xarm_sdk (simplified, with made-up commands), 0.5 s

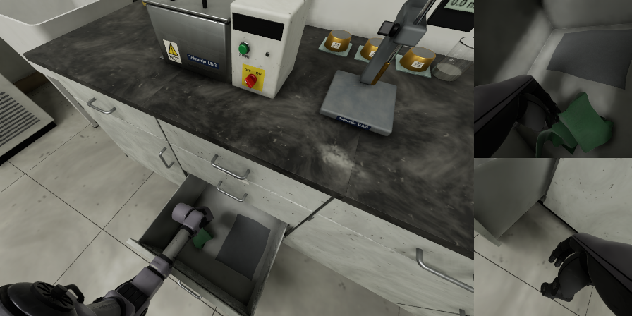R 129 -270 357, -43 0 -90, 90 0 -43, 41, tips 15 19 124, 23 75 125, 5 75 125, -11 40 66, -27 38 59. L 328 286 209, -26 15 -96, -82 49 30, 0, tips 13 -40 124, 21 -49 125, 5 -48 125, -12 -43 55, -28 -40 51. Base. Head 29 57. Camera 220 33 1170, 47 26 -84, 48 -88 0
right.set_servo_cartesian([129.3, -269.9, 357.1, -154.4, -0.3, 90.0])
right.set_gripper_position(367)
right.move_thumb(15.3, 18.9, 124.3)
right.move_index(23.1, 75.5, 125.1)
right.move_middle(5.0, 75.1, 125.3)
right.move_ring(-11.3, 40.2, 66.1)
right.move_little(-27.1, 37.8, 59.1)
left.set_servo_cartesian([328.4, 286.3, 208.6, 162.8, -0.2, -121.0])
left.set_gripper_position(0)
left.move_thumb(12.6, -40.0, 123.7)
left.move_index(20.6, -49.1, 125.2)
left.move_middle(5.0, -48.4, 125.1)
left.move_ring(-11.8, -42.8, 55.5)
left.move_little(-27.7, -39.8, 50.9)
base.move(0.0, 0.0, 0.0)
head.move(28.7, 57.4)

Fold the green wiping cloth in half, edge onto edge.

right.set_servo_cartesian([131.4, -269.9, 357.5, -154.5, -0.3, 90.0])
right.set_gripper_position(369)
right.move_thumb(15.5, 18.4, 124.8)
right.move_index(23.1, 75.3, 125.1)
right.move_middle(5.0, 75.1, 125.6)
right.move_ring(-11.6, 40.1, 65.7)
right.move_little(-27.1, 37.7, 59.2)
left.set_servo_cartesian([371.2, 288.4, 178.2, 162.7, 0.5, -118.5])
left.move_thumb(21.6, -81.2, 98.7)
left.move_index(18.7, -24.9, 111.8)
left.move_middle(5.0, -28.2, 110.9)
left.move_ring(-11.6, -42.1, 55.9)
left.move_little(-27.3, -39.3, 51.2)
